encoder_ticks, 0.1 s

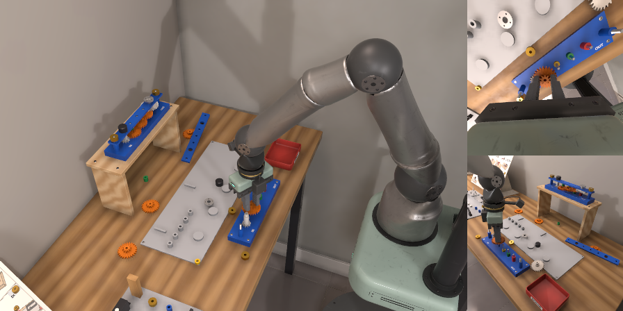R joints -42 24 -32 124 21 38 27, 430 100 63, -2 0 -100, -52 -85 1, 22. Torso joints 494. Camera 122 903 1025, 30 -67 -67, -92 -39 -2
1566,2320,1678,3464,2286,2478,2350,22,494

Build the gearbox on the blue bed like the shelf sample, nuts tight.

1575,2324,1688,3468,2291,2466,2329,0,494
